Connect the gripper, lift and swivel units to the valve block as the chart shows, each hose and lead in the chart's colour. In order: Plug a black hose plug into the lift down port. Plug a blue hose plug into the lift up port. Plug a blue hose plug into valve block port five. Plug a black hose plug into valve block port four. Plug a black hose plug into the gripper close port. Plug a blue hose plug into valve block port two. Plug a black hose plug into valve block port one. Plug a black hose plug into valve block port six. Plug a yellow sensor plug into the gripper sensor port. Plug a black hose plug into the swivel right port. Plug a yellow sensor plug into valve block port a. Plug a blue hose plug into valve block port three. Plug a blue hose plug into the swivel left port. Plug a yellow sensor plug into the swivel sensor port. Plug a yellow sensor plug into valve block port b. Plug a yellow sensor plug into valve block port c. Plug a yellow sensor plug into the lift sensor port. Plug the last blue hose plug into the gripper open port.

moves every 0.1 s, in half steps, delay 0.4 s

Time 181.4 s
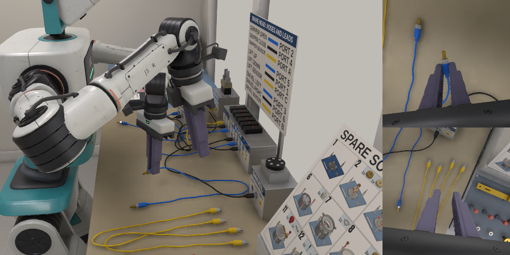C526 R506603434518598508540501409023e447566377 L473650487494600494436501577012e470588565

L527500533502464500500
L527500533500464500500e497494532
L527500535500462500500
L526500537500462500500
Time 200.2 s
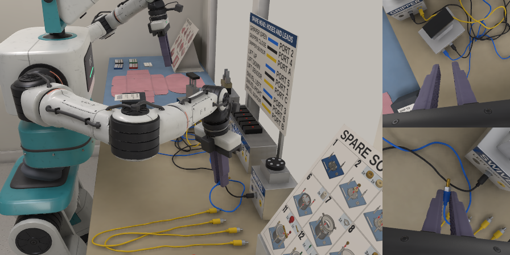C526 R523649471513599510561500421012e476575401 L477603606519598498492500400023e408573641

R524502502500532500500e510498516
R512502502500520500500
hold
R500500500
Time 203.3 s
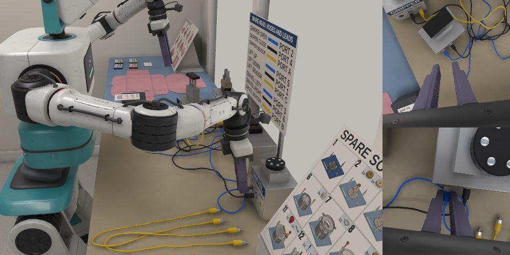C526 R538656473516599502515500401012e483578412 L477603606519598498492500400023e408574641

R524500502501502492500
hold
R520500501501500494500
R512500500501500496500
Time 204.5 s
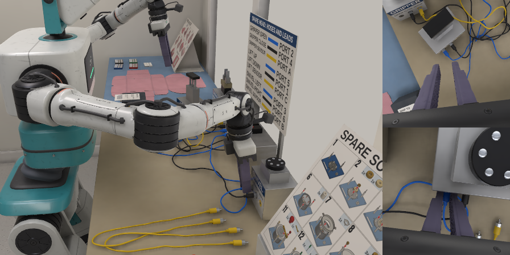C526 R539656473515599502515500401012e483578413 L477603606519598498492500400023e408574641

hold
hold
R498500500500500500511
L500500500
hold
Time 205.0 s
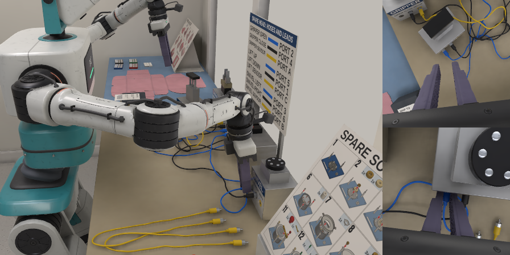C526 R539656473515599502515500401012e483577413 L477603606519598498492500400023e408574641

hold
hold
hold
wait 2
R496476497
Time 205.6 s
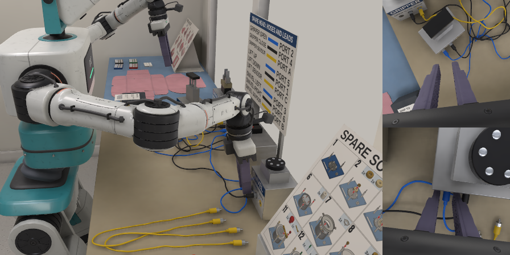C526 R539656473515599502515500401023e483577413 L477603606519598498492500400023e408574641

R489456492
R468464470500502502500
R444482446499504506504
R435492426499504506500
R434496418499502506500
R440502419499502508500e442494432
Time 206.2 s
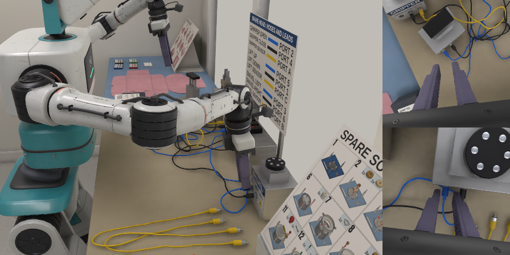C526 R537650472515599502515500401023e483575412 L477603606519598498492500400023e408574641

R449510429499504508500
R463522451
R478528472499500504500
R490520488
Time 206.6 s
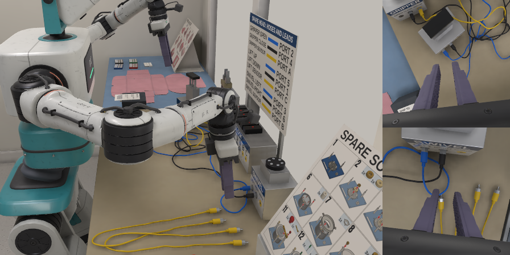C526 R523648456512599501513500401027e473575397 L477603606519598498492500400023e408574641

R498506498
hold
hold
hold
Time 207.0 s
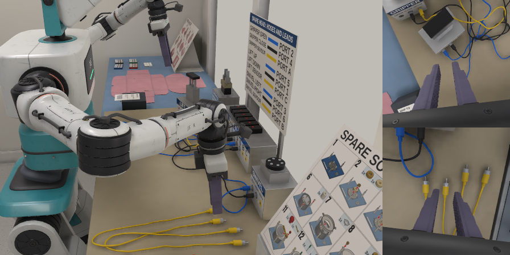C526 R516653447508600501511500401027e464576388 L477603606519598498492500400023e409575641

hold
hold
R502500500
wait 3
R500526502500496500500
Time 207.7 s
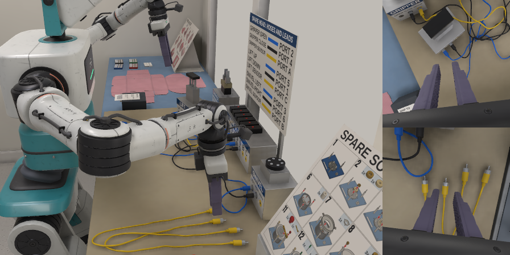C526 R517653447508600501511500401027e464576388 L477603606519598498492500400023e409575641

R499550504500490502500
R500554502
R500542502500496500500
R498524500
hold
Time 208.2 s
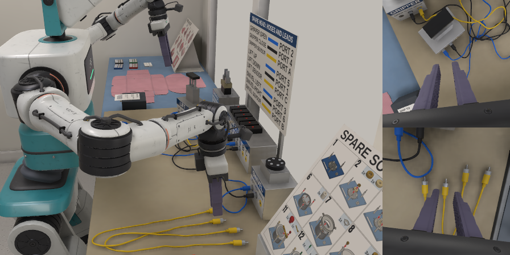C526 R517655447508600501512500401027e465576388 L477603606519598498492500400023e409575641

R500502500
R500500500500500500473
hold
hold
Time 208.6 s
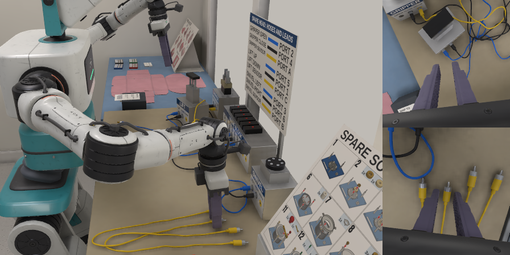C526 R517664447507600501517500401027e466580389 L477603606519598498492500400023e409575641

hold
hold
hold
hold
hold
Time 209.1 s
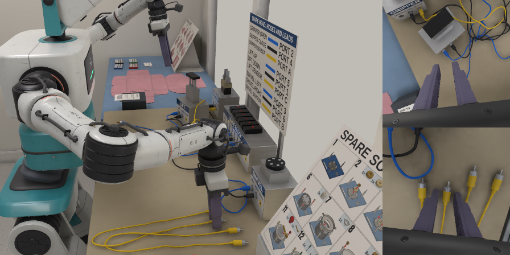C526 R517664447507600501517500401021e466580389 L477603606519598498492500400023e409575641

hold
R500478500
R504454501500502500500
R517438505
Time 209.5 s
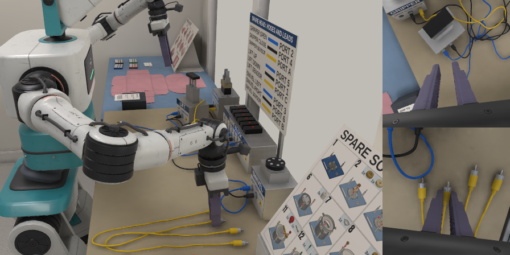C526 R517664447507600501517500401012e466580389 L477603606519598498492500400023e409575641

R538436514500502500500
R565454523500502500500e536478538
R582480530e551486557
R572504528e542498552
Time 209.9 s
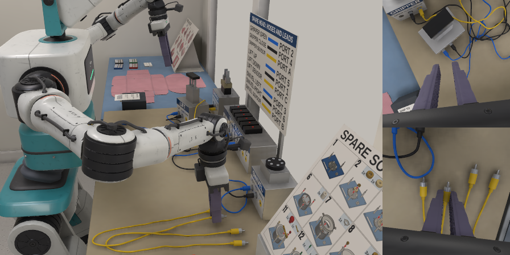C526 R517659447508600501516500401012e465578389 L477603606519598498492500400023e409575641

R551522521
R529530509
R512530504501498496500
R502522500
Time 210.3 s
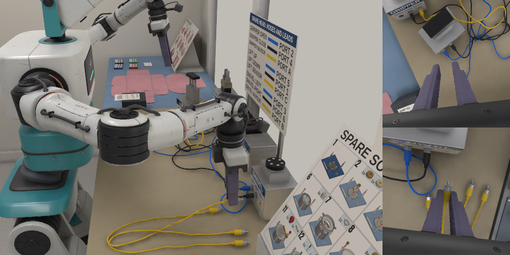C526 R532649453507600501515500401012e475574400 L477603606519598498492500400023e409574641

hold
hold
hold
hold
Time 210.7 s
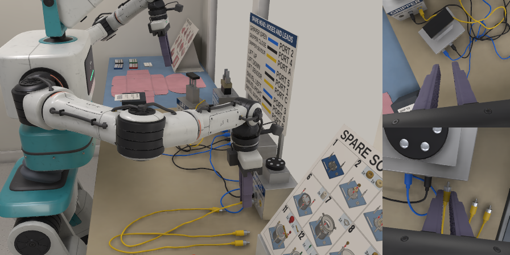C526 R537655454508600501515500401012e477577403 L477603606519598498492500400023e409575641

hold
R508500501e505492507 Le496492501
R514500502
R513500504
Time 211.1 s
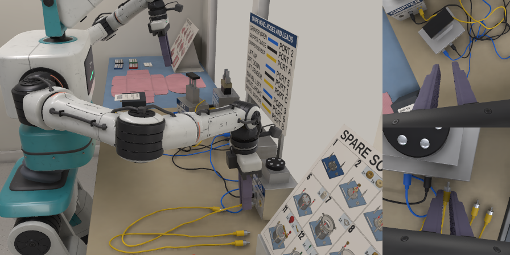C526 R537656455509600502516500401012e477577402 L477603606519598498492500400023e409575641

R510502502
R510498502
R508500501
R508500501498502498500
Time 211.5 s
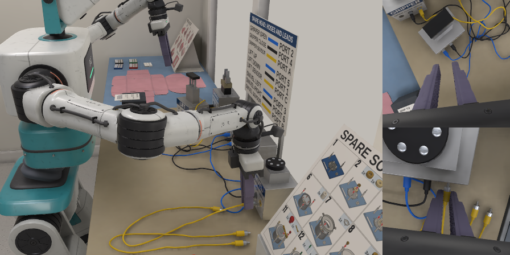C526 R539656455508600501516500401012e478576404 L477603606519598498492500400023e408574641

hold
R504500499500500498500
hold
hold
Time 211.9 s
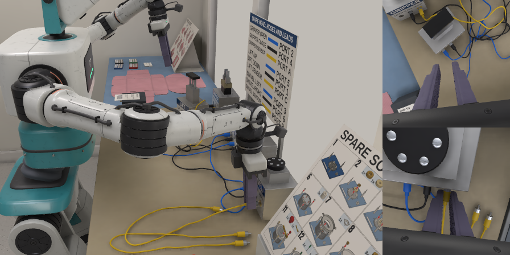C526 R540656455508600502516500401012e479577405 L477603606519598498492500400023e408574641

R508500499
R514500500
R516500501501500496500
R518500501501500494500
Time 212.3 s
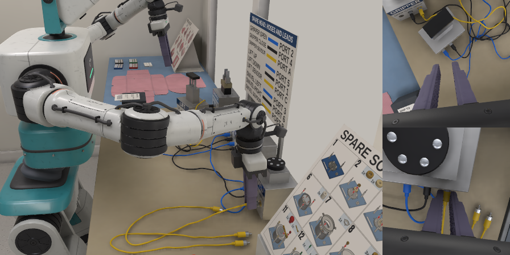C526 R540656455509600501516500401012e479577405 L477603606519598498492500400023e409574641

R520500501
R524500502501502494500
R524500502
R518500501501500494500
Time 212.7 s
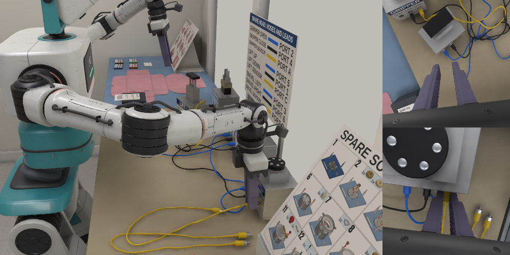C526 R541656455508600501516500401012e480577406 L477603606519598498492500400023e409574641

R520500501
R518500501
R512500500
R504500499501502496500
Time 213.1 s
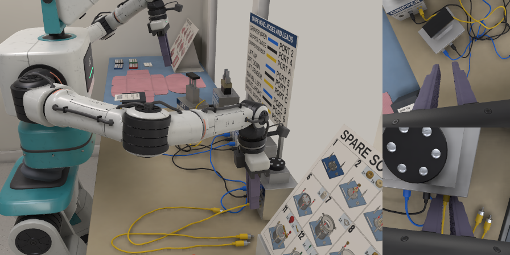C526 R542656456509600501515500401012e480577407 L477603606519598498492500400023e409574641

R498498498500500500500
R496498499500500502500
R494498499
hold
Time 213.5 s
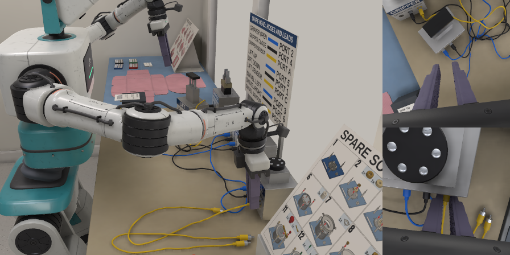C526 R542656456510600501516500401012e480577406 L477603606519598498492500400023e409574641

hold
hold
R498498500500500500500
hold
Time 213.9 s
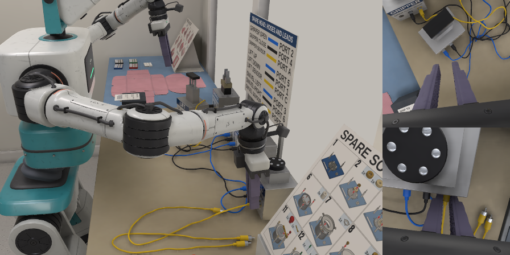C526 R542656456509600501515500401012e480577406 L477603606519598498492500400023e409574641

hold
hold
R500500500
hold
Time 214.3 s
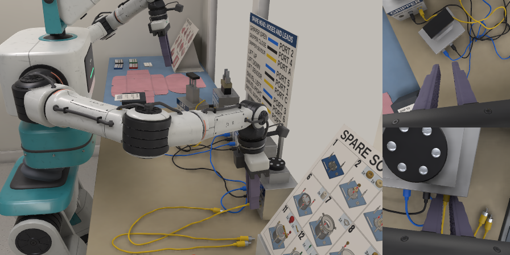C526 R542656456510600502516500401012e480577406 L477603606519598498492500400023e409574641

hold
hold
hold
R500500500500500500511
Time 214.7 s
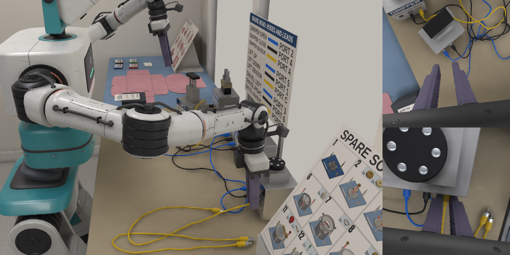C526 R542656456509600502515500401012e480577406 L477603606519598498492500400023e409574641

hold
hold
hold
hold
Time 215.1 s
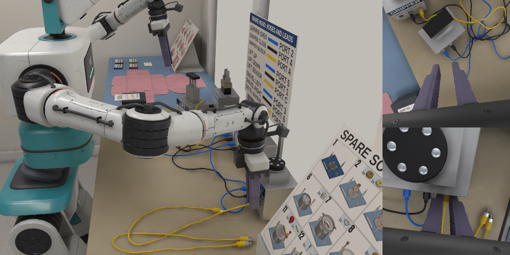C526 R542656456509600502515500401012e480577406 L477603606519598498492500400023e409574641

hold
hold
hold
hold
